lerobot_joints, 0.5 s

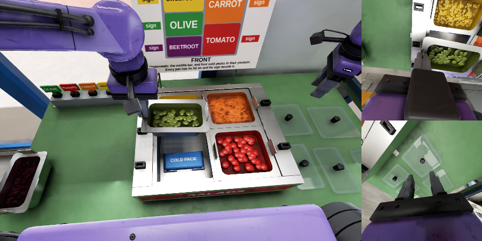R joints 132 81 62 100 52 128 -88, 449 -455 972, -1 0 -100, 87 -50 0, 40. L joints 157 22 48 117 -12 -80 77, 378 75 1003, 0 1 -100, -6 -100 -1, 3. Torso joints 657. Base. Head -4 58. Camera 119 -5 1359, 53 -4 -85, -7 -100 0
{"right_j1.pos": 131.7, "right_j2.pos": 81.5, "right_j3.pos": 61.7, "right_j4.pos": 100.4, "right_j5.pos": 52.2, "right_j6.pos": 128.2, "right_j7.pos": -87.7, "right_grip.pos": 43, "left_j1.pos": 157.0, "left_j2.pos": 22.0, "left_j3.pos": 47.8, "left_j4.pos": 116.8, "left_j5.pos": -12.1, "left_j6.pos": -79.6, "left_j7.pos": 77.4, "left_grip.pos": 3, "t1.pos": 657.3, "forward.pos": 0.0, "left.pos": 0.0, "turn_left.pos": 0.0, "pan.pos": -4.1, "tilt.pos": 58.0}

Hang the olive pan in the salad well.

{"right_j1.pos": 131.8, "right_j2.pos": 81.6, "right_j3.pos": 61.8, "right_j4.pos": 100.5, "right_j5.pos": 52.2, "right_j6.pos": 128.3, "right_j7.pos": -87.7, "right_grip.pos": 43, "left_j1.pos": 155.0, "left_j2.pos": 18.6, "left_j3.pos": 48.0, "left_j4.pos": 117.9, "left_j5.pos": -14.1, "left_j6.pos": -73.3, "left_j7.pos": 81.0, "left_grip.pos": 0, "t1.pos": 657.3, "forward.pos": 0.0, "left.pos": 0.0, "turn_left.pos": 0.0, "pan.pos": -4.1, "tilt.pos": 57.9}
